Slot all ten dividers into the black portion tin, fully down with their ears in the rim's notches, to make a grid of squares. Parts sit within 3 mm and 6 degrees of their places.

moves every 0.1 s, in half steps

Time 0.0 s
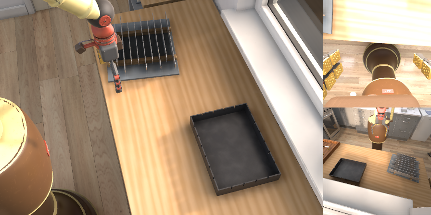C554 R448749466499600499536500407132e379608432

R499496497
B503499500
B510497500
B519494500
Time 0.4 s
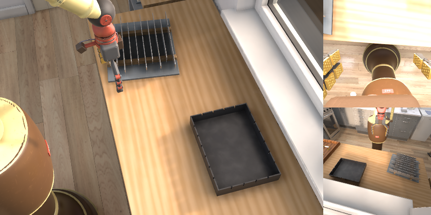C554 R450748466500600499536499407132e380608432

B527491500
B533489500
B535488500
B533489500
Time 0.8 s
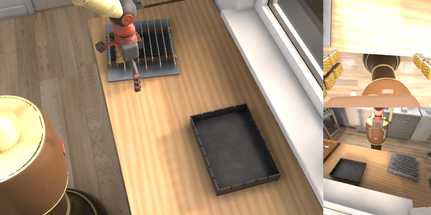C554 R465749467499600499536500407132e394608433

B528491500
B520494500
B511497500
hold
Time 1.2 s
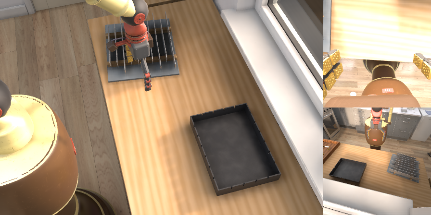C554 R471749468499600499536500407132e401608433

hold
R499498497
hold
hold
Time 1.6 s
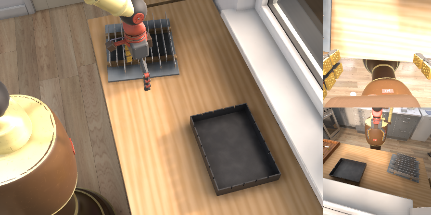C554 R471749468499600499536499407132e402608433

hold
hold
hold
R495500507500496500460
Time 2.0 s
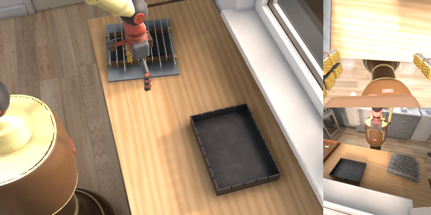C554 R471749468499600499536499407132e402608433

R491504520500490500460
R485510546500480500460
R480512567500472500500
R471518592500462500460
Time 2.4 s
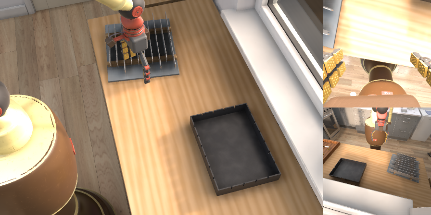C554 R468751479499600498550499413120e403609437

R467522608503456499460
R463524615503452499460
R462524614502452501460
R463524615502450501460
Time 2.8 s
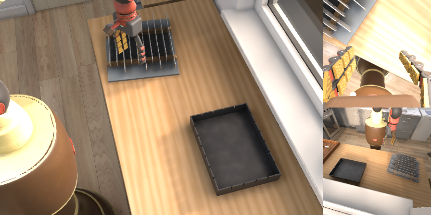C554 R462756499500600498573498431088e405614450

R465524616504450502460
R465524616504452500460
R463524617504452500460
R463524617504450500460
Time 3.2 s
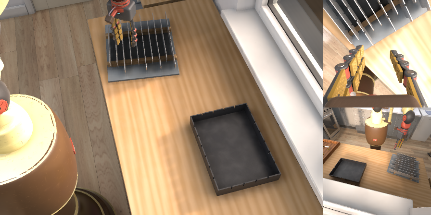C554 R454763526500600499593499464047e406620464

R463524617504450502464
R463528615502452501500
R464536613502452501500
R469552602504456500500
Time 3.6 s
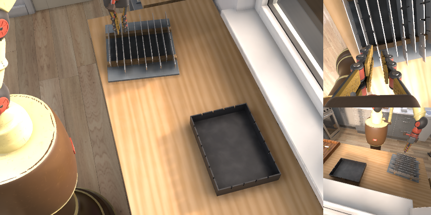C554 R448769547500600498600500493016e406630479

R474566585504464500500
R484572552504478500500
R492568525503488499500
R498552504
